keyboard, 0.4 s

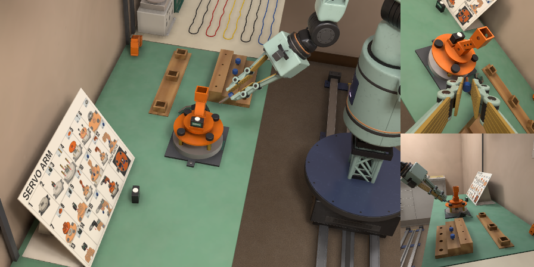R 159 1182 1385, -71 71 -4, -46 -41 79, 19. Base. Camera 1339, 3 71 71, 100 -4 0

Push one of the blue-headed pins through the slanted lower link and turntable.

> a1 f9 s30 k8 e12 j8 x6
